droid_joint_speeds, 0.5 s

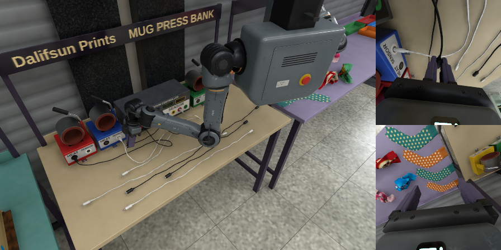R joints 134 -11 121 75 84 46 -144, 541 -374 1302, 0 0 -100, 0 100 0, 94. L joints -8 -1 65 114 -21 -99 64, 169 614 885, -8 24 -97, -95 -32 0, 13. Torso joints 497. Base. Camera -694 587 1730, 71 -22 -66, -30 -95 0

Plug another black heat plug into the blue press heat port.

[0.00, 0.00, 0.00, 0.00, 0.00, 0.00, 0.00, 0.00, 0.25, -0.03, 0.37, -0.08, -0.25, 0.11, -0.83, 1.00, 0.000, 0.000, 0.000, 0.000]
